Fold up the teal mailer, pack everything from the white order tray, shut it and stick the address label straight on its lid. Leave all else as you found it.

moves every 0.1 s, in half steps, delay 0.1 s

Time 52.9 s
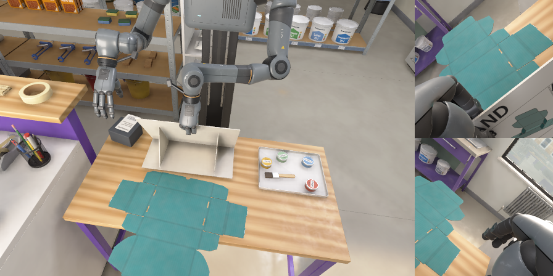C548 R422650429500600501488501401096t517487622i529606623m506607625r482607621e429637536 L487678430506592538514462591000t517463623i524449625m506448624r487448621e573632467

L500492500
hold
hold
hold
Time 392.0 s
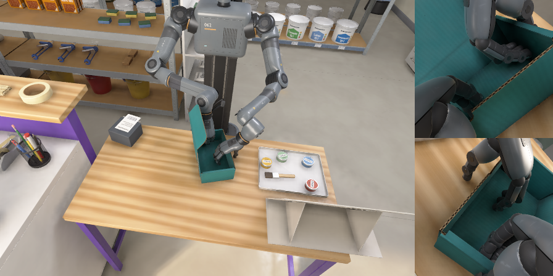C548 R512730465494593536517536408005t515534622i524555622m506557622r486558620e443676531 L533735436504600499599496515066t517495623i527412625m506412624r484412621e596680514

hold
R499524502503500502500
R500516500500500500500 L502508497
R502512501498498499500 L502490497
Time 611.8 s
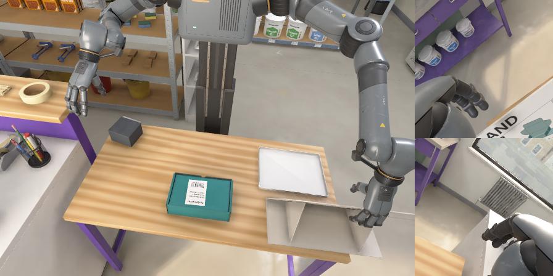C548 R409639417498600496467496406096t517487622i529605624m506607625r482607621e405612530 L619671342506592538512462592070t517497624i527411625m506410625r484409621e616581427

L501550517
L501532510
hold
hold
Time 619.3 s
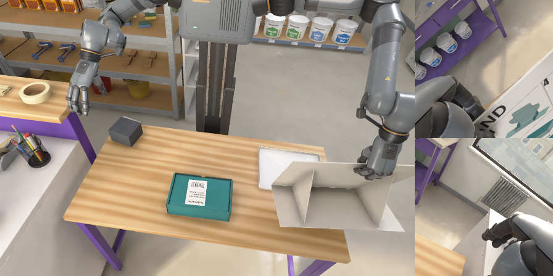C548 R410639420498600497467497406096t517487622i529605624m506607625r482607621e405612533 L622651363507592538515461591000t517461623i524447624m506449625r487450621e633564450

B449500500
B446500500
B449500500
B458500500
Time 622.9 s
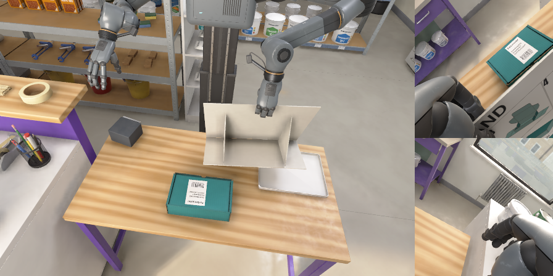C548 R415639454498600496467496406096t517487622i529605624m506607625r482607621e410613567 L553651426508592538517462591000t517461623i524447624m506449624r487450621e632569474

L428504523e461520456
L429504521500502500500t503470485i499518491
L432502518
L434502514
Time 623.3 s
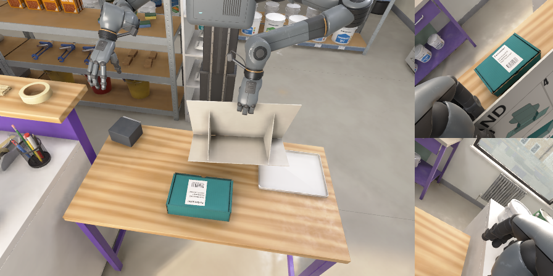C548 R415639454498600496467496406096t517487622i529605624m506607625r482607621e410613567 L537652431508592538518461590000t517461623i524447624m506449624r487450621e624574465

L434504514
L433506516
L433504516
L432504518500502500500e444516469
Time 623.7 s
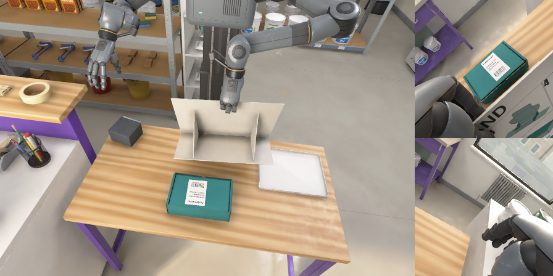C548 R415639454498600496467496406096t517487622i529605624m506607625r482607621e410613567 L523654434508592538518461590000t516461623i524448624m506449624r487450621e614580457

L432504518e442514473
L434506517e442516477
L435512515e442518480
L437518516
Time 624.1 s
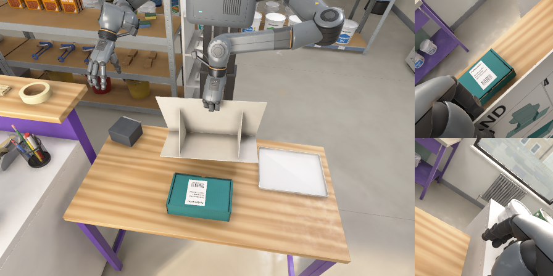C548 R414639454498600496467496406096t517487622i529605624m506607625r482607621e410612567 L508655438509592538519461590000t516461623i524448624m506449624r487450621e601584451

L439524517
L440532515
L441536514
L445536511
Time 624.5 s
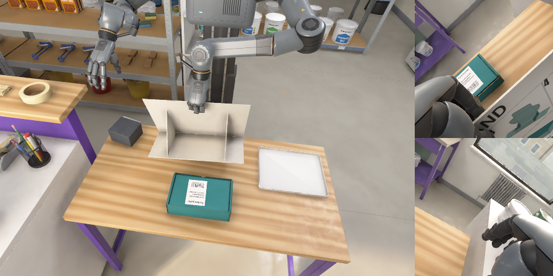C548 R414639454498600496467496406096t517487622i529605624m506607625r482607621e410612567 L494662441509592538519461590000t516461623i524448624m506449624r487450621e587590449

L463536508
L484532504
L496518502e493504500
hold
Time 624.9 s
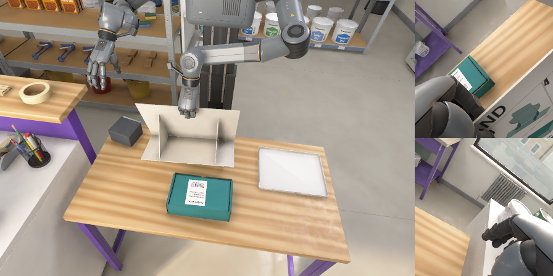C548 R414639454498600496467496406096t517487622i529605624m506607625r482607621e410612567 L487670443509592538519461590000t516461623i524448624m506449625r487450621e578595449

hold
hold
L498506496500504500500
L497516494500506500500
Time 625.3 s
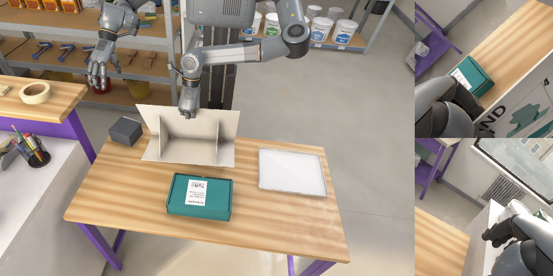C548 R415639454498600496467496406096t517487622i529605624m506607625r482607621e410612567 L487670443509592537519462590000t516461623i524448624m506449624r487450621e578595449

L499520490
L501518487500502500500
L500516481
L497514477
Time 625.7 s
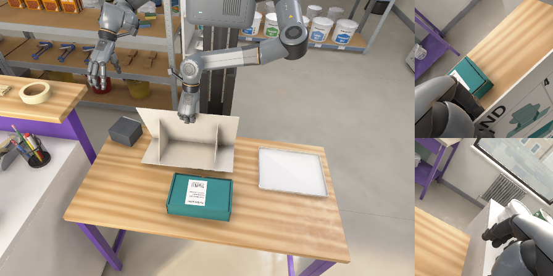C548 R414639454498600496467496406096t517487622i529605624m506607625r482607621e410612567 L487674440510592537522462590000t516461623i524448624m506449625r487450621e577596449

L495512474
L494512471
L495512474
L496510479
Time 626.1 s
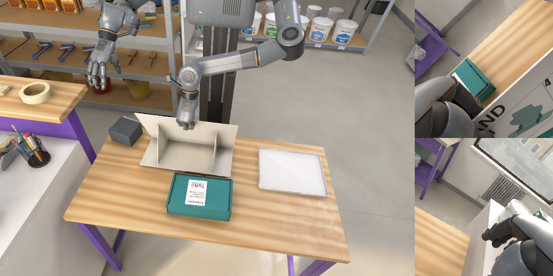C548 R414639454498600496467496406096t517487622i529605624m506607625r482607621e410612567 L485677434510592537522461590000t516461623i524448624m506449625r487449621e575598450

L498506487
L499504495
L499502497
hold
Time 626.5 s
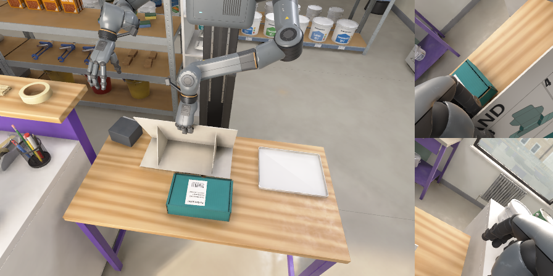C548 R415639454498600496467496406096t517487622i529605624m506607625r482607621e410612567 L485679431510592537522461590000t516461623i524448624m506449625r487449621e573598450

Lt505470485
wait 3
L500506500
L501510498
hold
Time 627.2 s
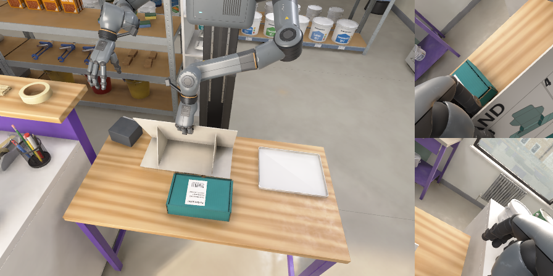C548 R415639454498600496467496406096t517487622i529605624m506607625r482607621e410612567 L485680431510592537522461590000t516461623i524448624m506449625r487449621e573598450

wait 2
Lt502484494i499509496m500506497r500502499
Lt500501500i500501500m500501500r500501500
Li500499500m500499500r500499500
Lt500501500i500498500m500498500r500498500
Lt500501500i500498500m500498500r500497500
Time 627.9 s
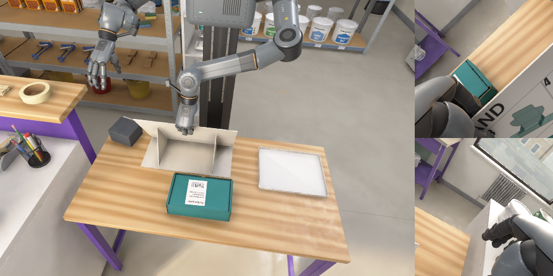C548 R415639454498600496467496406096t517487622i529605624m506607625r482607621e410612567 L485680430510592537522461590000t516463623i524446624m506448625r487449622e573599450

Lt500502500i500497500m500497500r500497500
Lt500508500i501491500m500489500r499489500
Lt500513500i501486500m500488499r499484500
Lt500517500i502483500m500486499r498482500
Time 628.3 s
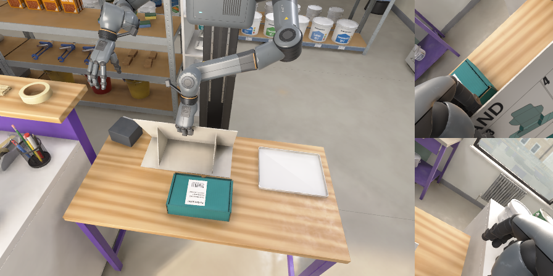C548 R414639454498600496467496406096t517487622i529605624m506607625r482607621e410612567 L485680431510592537522461590007t516466623i524442624m506443625r487444621e573599450

Lt500518500i502482500m500485499r498482500
Lt500518500i502482500m500483500r499487500
Lt500516500i501484500m500483501r499484500
Lt501510500m500486500r499488500
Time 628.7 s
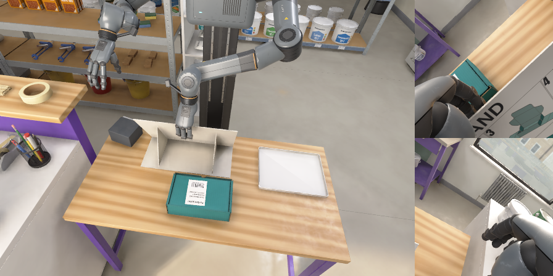C548 R414639454498600496467496406096t517487622i529605624m506607625r482607621e410612567 L485680431510592537522461590048t516487623i527420624m506424624r485422621e573599450

Lm500491500
Lm500496500
hold
hold
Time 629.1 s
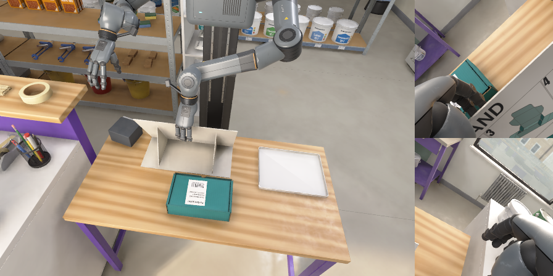C548 R415639454498600496467496406096t517487622i529605624m506607625r482607621e410612567 L485680431510592537522462590070t517497623i527410624m506410625r484410621e573599450

hold
hold
hold
L503502499
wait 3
L496474491t500505500i500495500m500495500r500495500e500482493
L493450480t500510500i501492501m500489500r499490500e497468489
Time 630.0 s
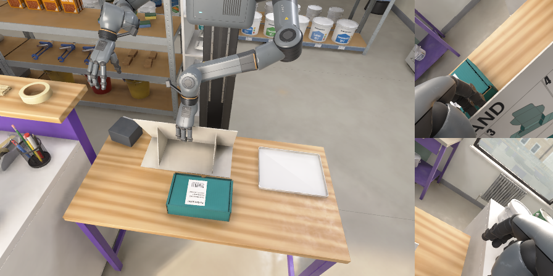C548 R415639454498600496467496406096t517487622i529605624m506607625r482607621e410612567 L485680430510592537522462590070t517497623i527410624m506410625r484410621e573599450

L494442475t500514499i501489500m500485500r499488500
L495444476t500511499i501491500m500488500r499488499
L497446477i501493499
L501444479t500503499i500495499
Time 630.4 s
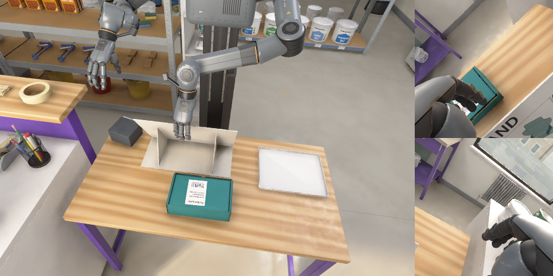C548 R414639454498600496467496406096t517487622i529605624m506607625r482607621e410612567 L484669426510592537522462590096t517510623i529399625m506396625r482397621e573593448

L526438487497500501500
L553432497492500502500e566460495
L571436502492500502500
L577444504492500502500
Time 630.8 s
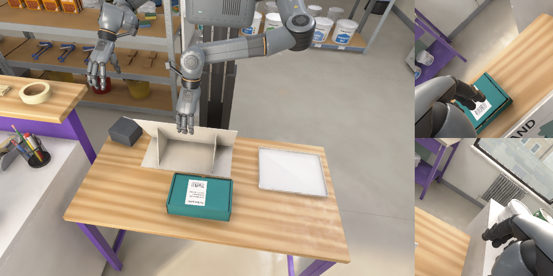C548 R414639454499600496467496406096t517487622i529605624m506607625r482607621e410612567 L489655423509594534522465591096t517513622i529394623m506393625r482393621e580586447

L577460504492500502500
L576474505493500500500
L575482507493498500500
L577484508490498501500e575478530
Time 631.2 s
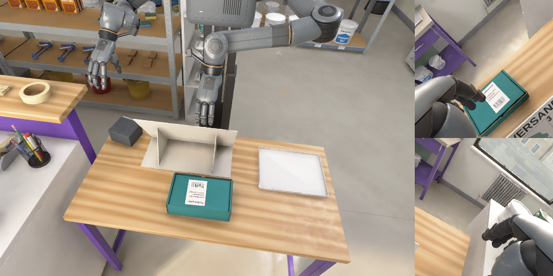C548 R415639454498600496467496406096t517487622i529605624m506607625r482607621e410612567 L506646423507596528522472593096t517513622i529394623m506393625r482393621e598580450

L580486510490498501500e575476538
L583486512492496502500e576476545
Re500500500 L585488513492496502500
L584490515493498500500
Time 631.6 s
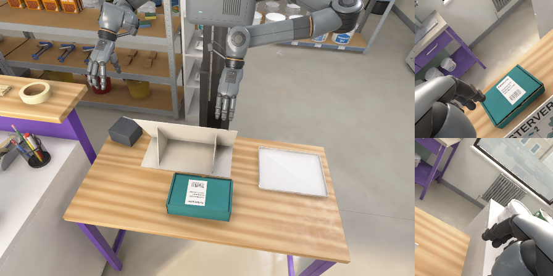C548 R414639454498600496467496406096t517487622i529605624m506607625r482607621e410613567 L523643425505598520521479596096t517513622i529394623m506393625r482393621e616575458

L584488515491498499500
L580492517490496501500
L556494512
L531498507
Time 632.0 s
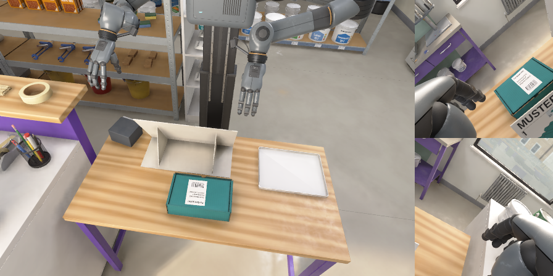C548 R415639454498600496467496406096t517487622i529605624m506607625r482607621e410612567 L542640428503599513519487597096t517513622i529394623m506393625r482393621e631569473

L514500504498502499500e516518521
Re500506500 L511500502e518562529
L518500501497498501500e521588540
L520500505e514594543
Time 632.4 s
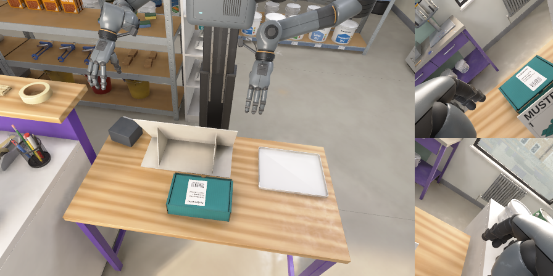C548 R414639454498600496467496406096t517487622i529605624m506607625r482607621e410613567 L547640429503599511519488597096t517513622i529394623m506393625r482393621e635574480

L524500507e506596548
L523498504498500499500e499592548
L520500502e493588547
L521500503496500500500e479606555
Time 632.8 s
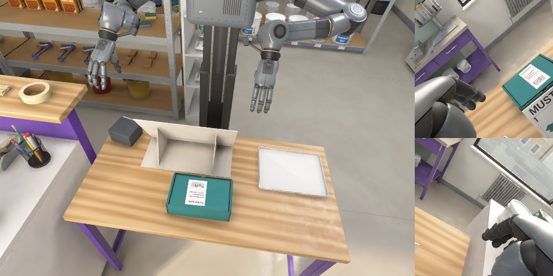C548 R415638454498600496467496406096t517487622i529605624m506607625r482607621e410612567 L552640430502599510519490598096t517513622i529394623m506393625r482393621e637594490

L532498505495498501500e448646583
L544498508496498500500e407668603
L551498512494498499500e373652601
L550498513494498499500e349624587
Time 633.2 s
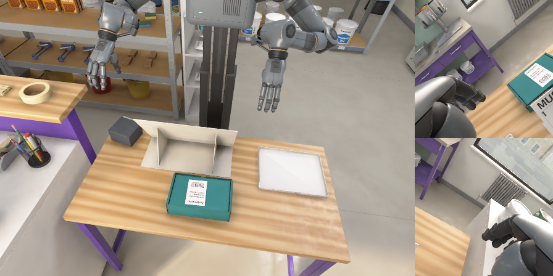C548 R415639454498600496467496406096t517487622i529605624m506607625r482607621e410612567 L559639431501600507518493598096t517513622i529394623m506393625r482393621e626623507

L546498513496498500500e326594567
L542498511496498500500e310564546
L543498509495498497500e306534522
L538498511495498497500e324508503
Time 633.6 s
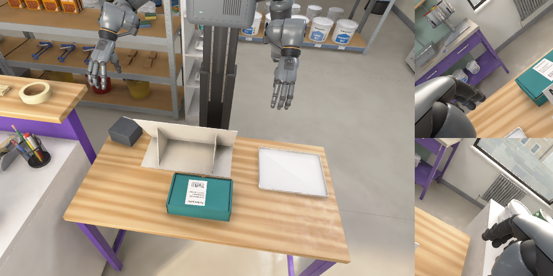C548 R415638454498600496467496406096t517487622i529605624m506607625r482607621e410612567 L570639434500600503516497599096t517513622i529394623m506393625r482393621e589645524

L519500507e396496495
Le467498492
L499496497
hold
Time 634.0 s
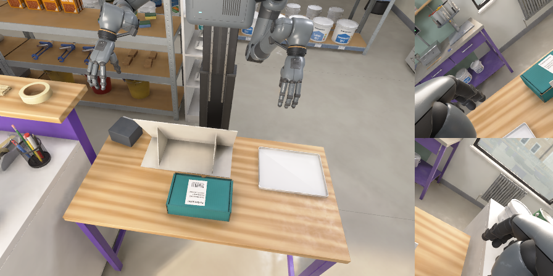C548 R414639454498600496467496406096t517487622i529605624m506607625r482607621e410613567 L575639436501600501515499599096t517513622i529394623m506393625r482393621e565646525

hold
L498498499
L497498498
L497498498
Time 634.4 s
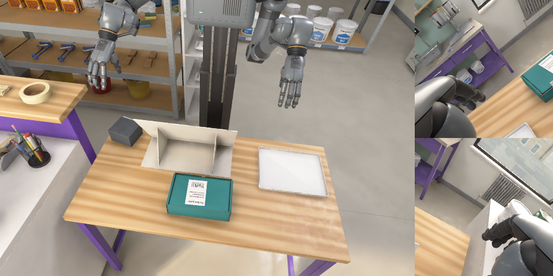C548 R415639454498600496467496406096t517487622i529605624m506607625r482607621e410613567 L575639435501600501515499599096t517513622i529394623m506393625r482393621e566646524

hold
hold
hold
hold
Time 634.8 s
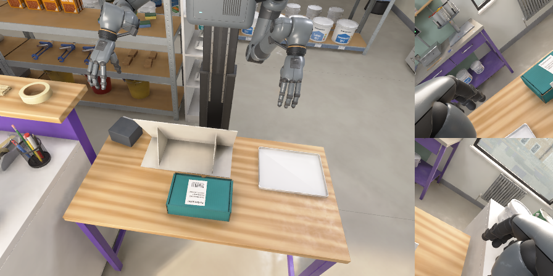C548 R415639454498600496467496406096t517487622i529605624m506607625r482607621e410613567 L575639435501600501515499599096t517513622i529394623m506393625r482393621e566646524

hold
hold
hold
hold
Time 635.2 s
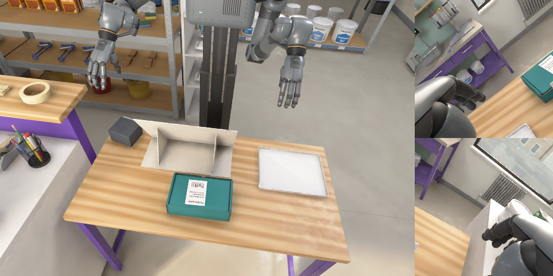C548 R414639454498600496467496406096t517487622i529605624m506607625r482607621e410613567 L575639435501600501515499599096t517513622i529394623m506393625r482393621e566646524

hold
hold
hold
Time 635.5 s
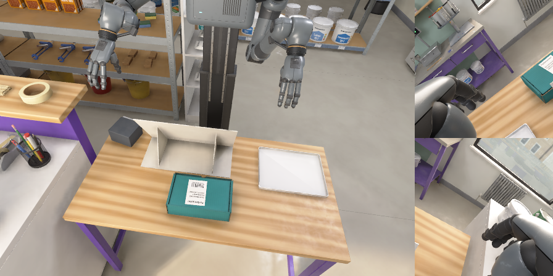C548 R415639454498600496467496406096t517487622i529605624m506607625r482607621e410613567 L575639435501600501515499599096t517513622i529394623m506393625r482393621e566646524

hold
hold
hold
hold
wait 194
done
